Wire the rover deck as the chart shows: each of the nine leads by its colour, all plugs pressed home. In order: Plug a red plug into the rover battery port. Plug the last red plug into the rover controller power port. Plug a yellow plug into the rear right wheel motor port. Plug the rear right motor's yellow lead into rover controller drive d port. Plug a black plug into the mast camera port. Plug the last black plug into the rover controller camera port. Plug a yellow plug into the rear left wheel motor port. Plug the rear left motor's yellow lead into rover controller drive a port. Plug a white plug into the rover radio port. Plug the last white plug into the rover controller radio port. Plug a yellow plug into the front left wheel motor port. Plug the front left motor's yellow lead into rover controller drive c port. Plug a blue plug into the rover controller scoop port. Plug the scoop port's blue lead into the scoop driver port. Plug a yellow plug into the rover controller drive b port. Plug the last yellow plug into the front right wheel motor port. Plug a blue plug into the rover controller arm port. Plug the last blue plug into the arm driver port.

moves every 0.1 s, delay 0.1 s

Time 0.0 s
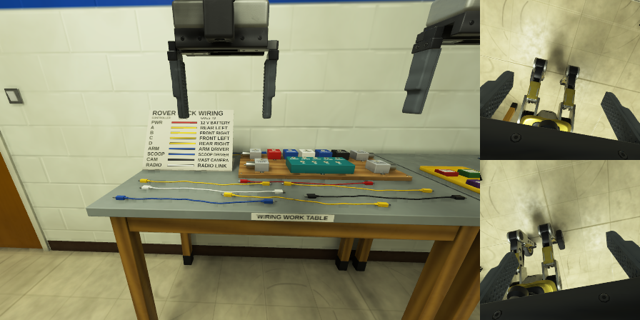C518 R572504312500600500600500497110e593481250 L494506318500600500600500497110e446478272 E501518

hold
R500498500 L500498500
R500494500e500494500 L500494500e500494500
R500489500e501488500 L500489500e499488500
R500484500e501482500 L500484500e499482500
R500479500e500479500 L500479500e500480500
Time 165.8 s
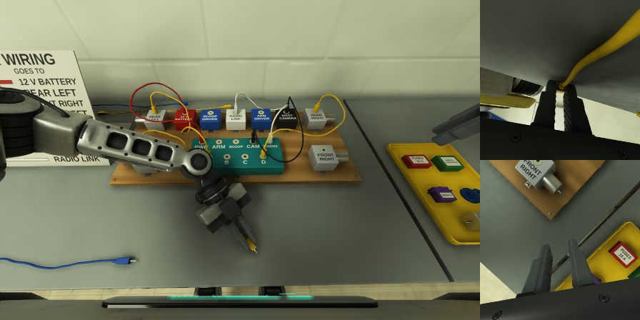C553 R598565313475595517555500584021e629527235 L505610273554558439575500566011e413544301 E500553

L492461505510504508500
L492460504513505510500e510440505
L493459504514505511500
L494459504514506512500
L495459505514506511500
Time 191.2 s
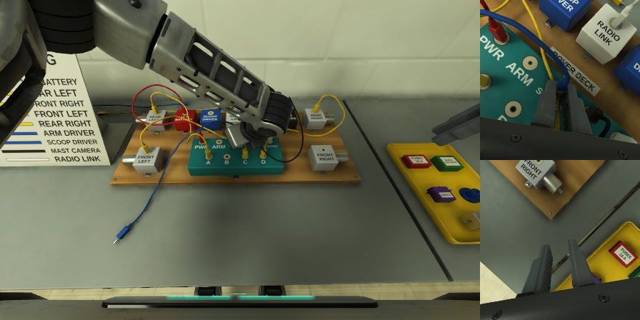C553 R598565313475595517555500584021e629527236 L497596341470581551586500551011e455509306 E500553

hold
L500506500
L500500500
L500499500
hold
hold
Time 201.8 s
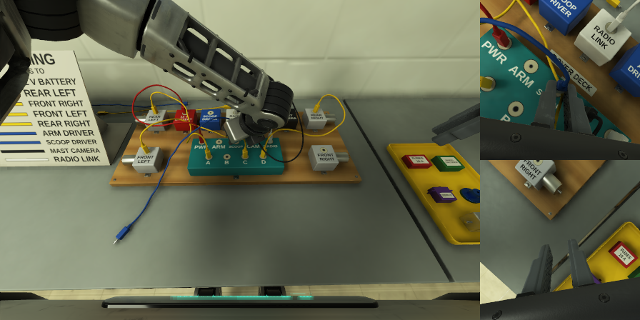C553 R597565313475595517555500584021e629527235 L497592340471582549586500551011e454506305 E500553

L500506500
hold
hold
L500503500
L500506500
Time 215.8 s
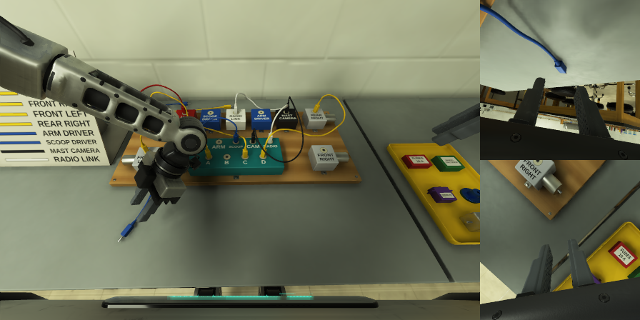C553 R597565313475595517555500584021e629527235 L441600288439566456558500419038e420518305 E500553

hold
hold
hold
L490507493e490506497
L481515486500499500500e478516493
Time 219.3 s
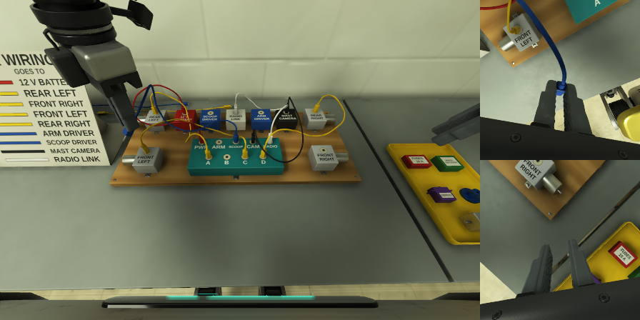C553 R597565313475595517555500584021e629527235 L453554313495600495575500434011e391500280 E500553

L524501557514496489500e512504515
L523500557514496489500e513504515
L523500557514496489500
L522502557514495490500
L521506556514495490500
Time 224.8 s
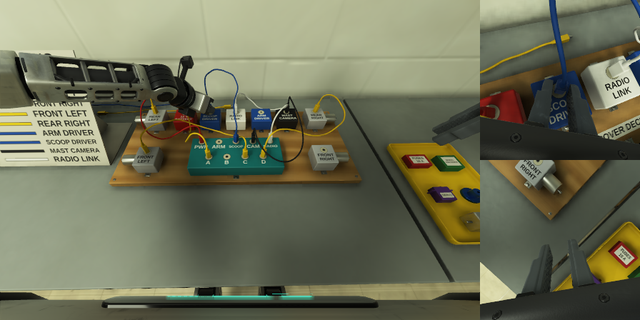C553 R597565313475595517555500584021e629527235 L475594374532575558587500451019e405528299 E500553

hold
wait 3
L500504500
L500507500
L500511501
L500515501
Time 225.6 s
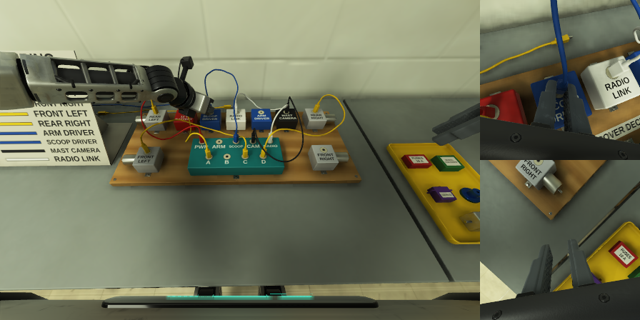C553 R597565313475595517555500584021e629527236 L475595374533574559587500451011e405528299 E500553

hold
hold
hold
L500505500
L500500500
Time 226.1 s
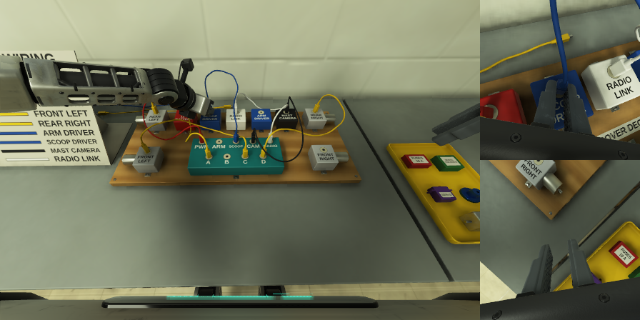C553 R598565313475595517555500584021e629527236 L475596374533574559587500451011e405529299 E500553

L500499500
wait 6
L499498500
hold
hold
L499498500500500500511
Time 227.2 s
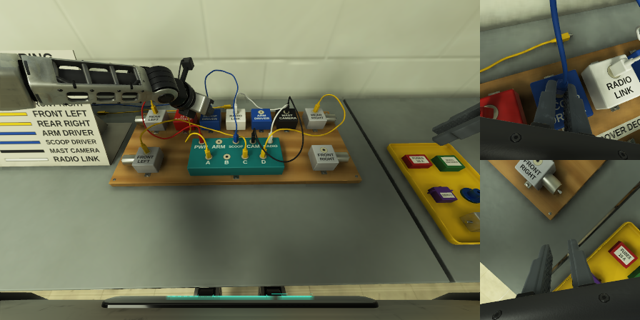C553 R597565313475595517555500584021e629527235 L475595374533575558587500451011e405528299 E500553

hold
hold
hold
L497494494
L492482485
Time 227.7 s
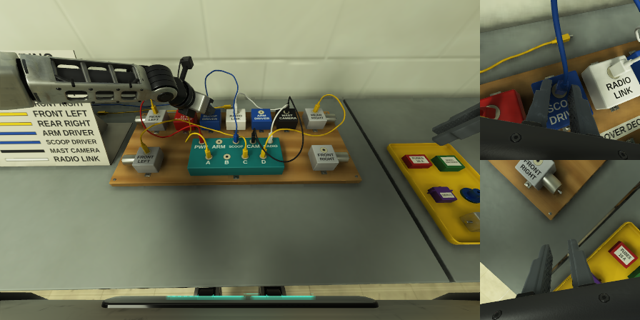C553 R597565313475595517555500584021e629527235 L474595374533575558587500451022e405528299 E500553

L487470476
L484463471e474477478
L483460470499499500500
L482460471497496501500
L480459474494493503500
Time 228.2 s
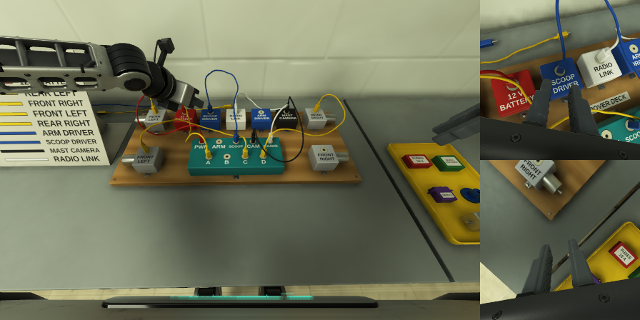C553 R598565313475595517555500584021e629527235 L467579362532575558587500451022e393519289 E500553

L480457478491489504500
L481455481489487505500
L483453483488486505500e504472494
L484453482487485504500e507470495
L484454479487485503500e506473493
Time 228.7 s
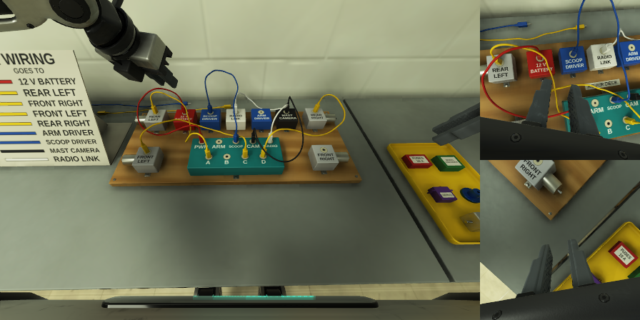C553 R597565313475595517555500584021e629527235 L457555350516585550595500469022e389507281 E500553

L481462471487486502500
L477473462487486502500
L473484455487485501500
L473494451488485501500
L474500449487485500500e483504475
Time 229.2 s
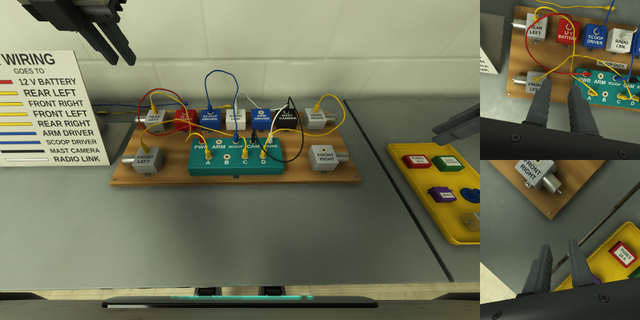C553 R598565313475595517555500584021e629527235 L446538333502595532600500496022e387499274 E500553

L475502449487485499500e483507474
L477505450487486498500e483511474
L479510451487486498500
L484516457488487498500
L489521467490489498500
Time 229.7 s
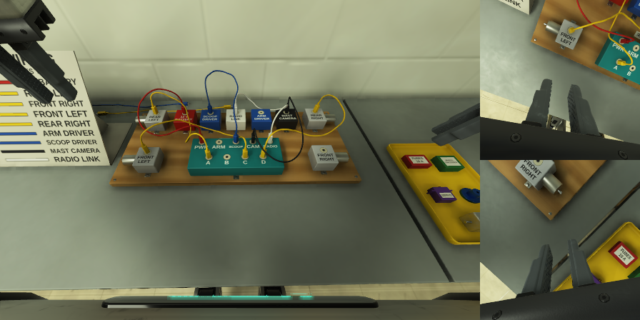C553 R597565313474595517555500584021e629527235 L433540306498599510597499523022e377505260 E500553

L494519480493492498500
L498509492496496499500
L500502498
hold
hold
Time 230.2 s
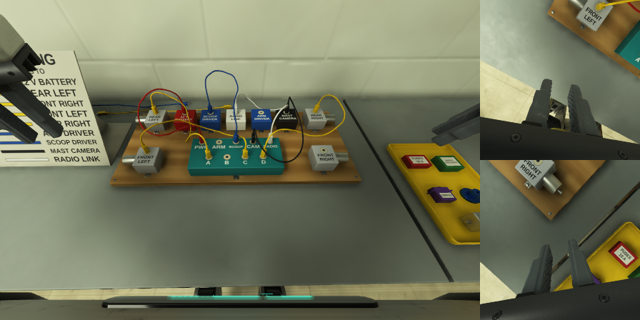C553 R598565313475595517555500584021e629527235 L429547296500600500594500534022e374511255 E500553

hold
hold
L500501500
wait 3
B499500497
B497500488
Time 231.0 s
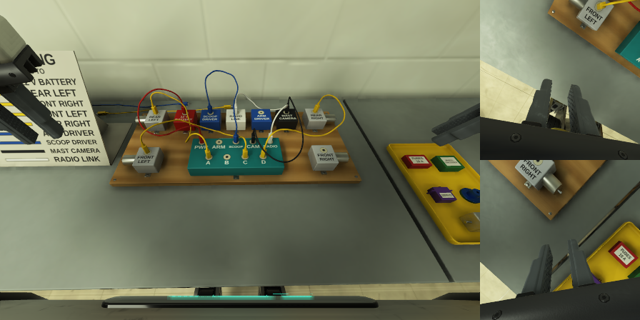C553 R598565313475595517555500584021e629527235 L429547296500600500594500534022e374511255 E500553

B493500476
R501500499 L501500500 B490500464
B487501452
R501500499 B485501442
L500500500 B482501434
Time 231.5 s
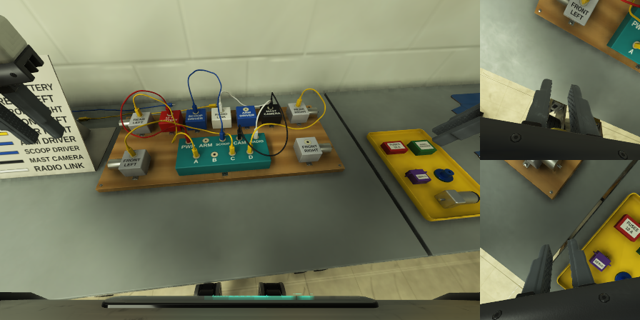C553 R598565313475595517555500584021e629527235 L430547296500600500594500534022e374511255 E500553

L501499500 B481501429
R500500499 L501499500 B480501425
B479502423
B479502424
B480501427
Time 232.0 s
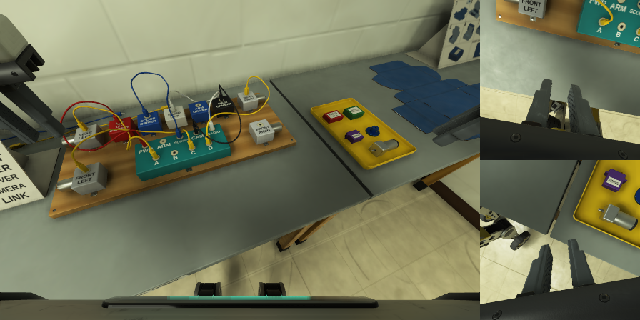C553 R598565312475595517555500584021e629527234 L430547297500600500594500534022e374510255 E500553

R500500500 B482501432
B484501438
B486501447
B489500457
R499500501 L499500500 B492500469
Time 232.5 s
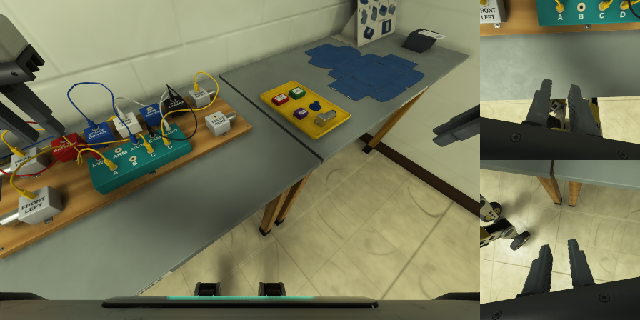C553 R598565312474595517555500584021e629527235 L430547297500600500594500534022e374510255 E500553

B495500482
B500500494
R499500501 L499501500 B510500500
B519500501
L500501502 B521500500
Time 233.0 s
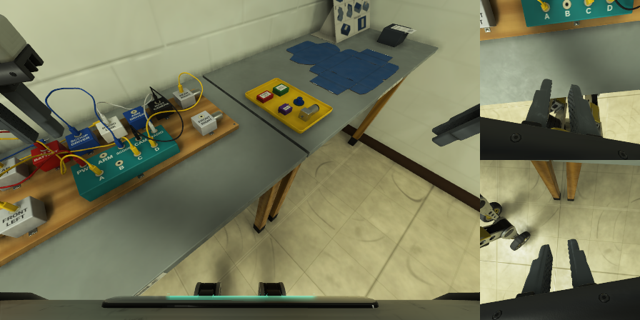C552 R598565313475595517555500584021e629527236 L430547297500600500594500534022e374511255 E500553

B513500500
hold
hold
hold
hold
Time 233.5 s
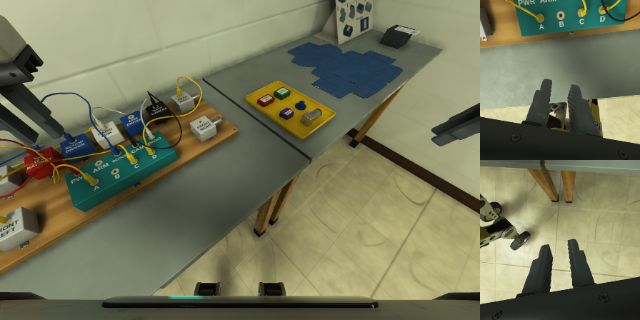C553 R597565313475595517555500584021e629527235 L429547296500600500594500534022e374511255 E500553

hold
hold
E501500
E516500
E545500
E578500
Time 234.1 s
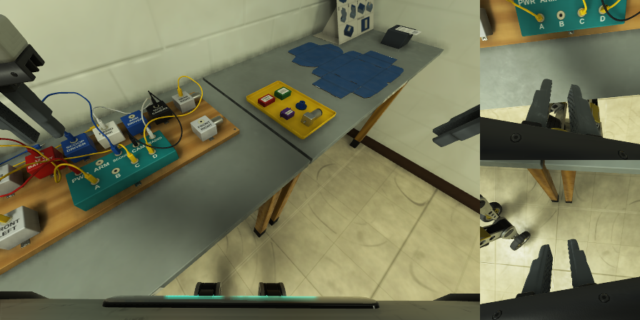C553 R599565311475595517556500583021e629527233 L430547297500600500594500533022e374511256 E501553

E603500
E609500
E595500
E564500
hold
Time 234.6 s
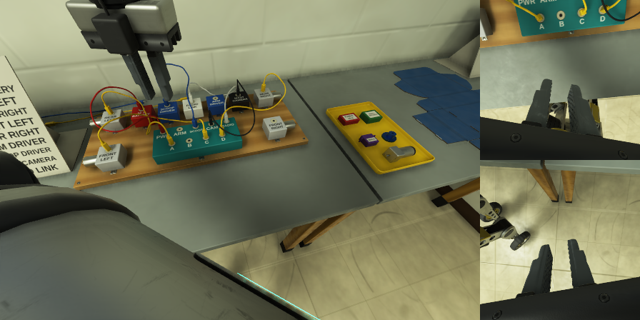C553 R624565256486595527588500547021e615527172 L469547322500600500599500485022e400511312 E529553

hold
hold
hold
hold
hold
L495493513499507500500
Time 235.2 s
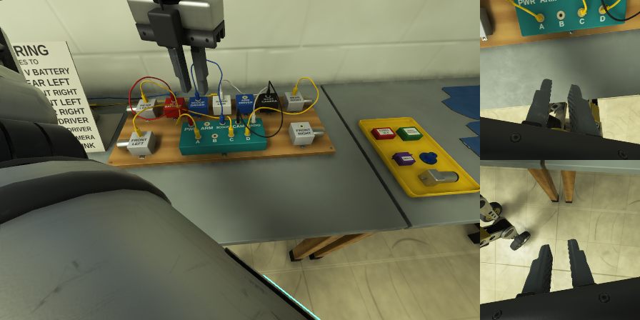C553 R626565241489595528593500537021e607527159 L479547325500600500596500474022e410511323 E535553

L490487527498515501500
L486487535497518501500
L485490536497519502500
L485493537497519502500
L485496538498519502500
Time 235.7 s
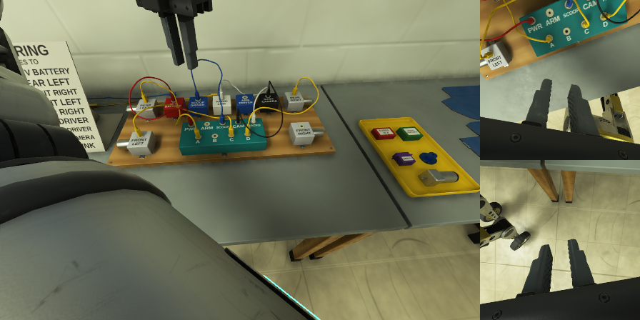C553 R626565241489595528593500537021e607527159 L473541340498600495585500448022e410512323 E535553

L484498539498519502500
L483500540498519503507
L483500540498519503500e510492505
L483500540499519503500
L483499541499519503500
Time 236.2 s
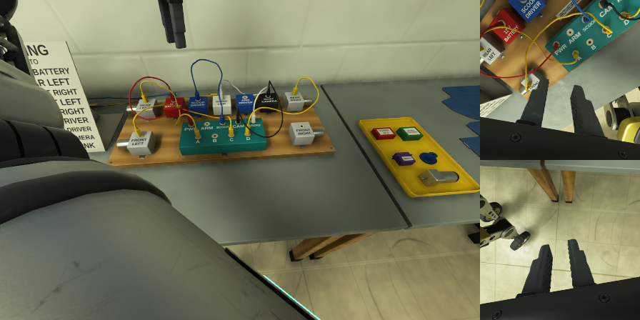C553 R626565241489595528593500537021e607527159 L464541361491599492562499421029e413511325 E535553

L483501542499519503500
L483501543499519503500
L483500543500519504500
L483501543500519504500
L484505543500519504500e527493509
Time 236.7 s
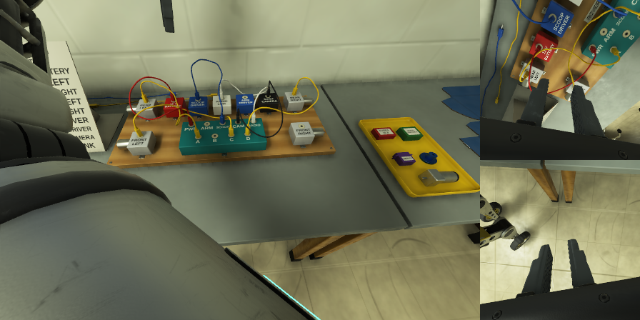C553 R626565241489595528593500537021e607527159 L455541384484598494531499405029e423507330 E535553

L485513541501519504500
L486521538501519504500
L489532530501519503500
L492539523501519503500
L494543518501519504500
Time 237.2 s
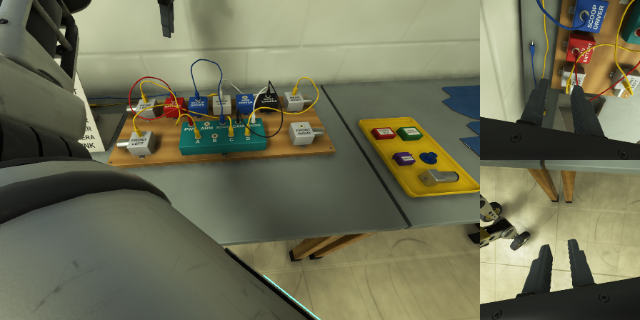C553 R626565241489595528593500537021e607527159 L448552403477597500496499400029e435509336 E535553

L496544516502519504500
L497544514502519503500
L497543514502519503500e498515503
L498543515502519503500e502513503
L499543515502519503500
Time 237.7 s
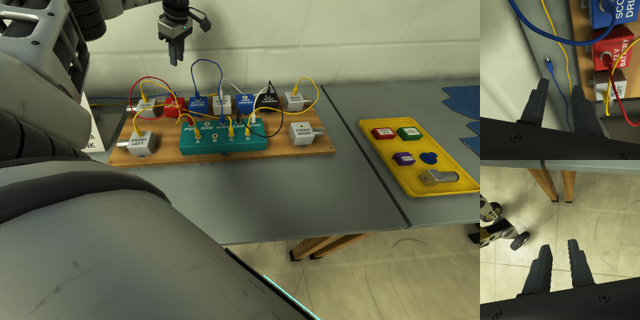C553 R626565241489595528593500537021e607527159 L446576411472595511461500408029e435518337 E535553

L499542514502518502500
L499540513502516502500
L498534509501510501500
L497526505
L497514502
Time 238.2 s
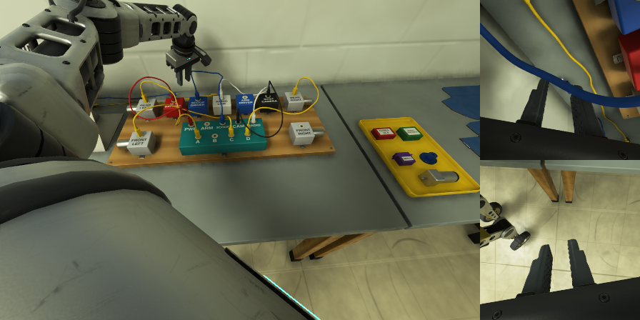C553 R626565241489595528593500537021e607527159 L445596417473594520439500421029e438528339 E535553

hold
hold
hold
L500512498
L500525495
L500528495500501501500
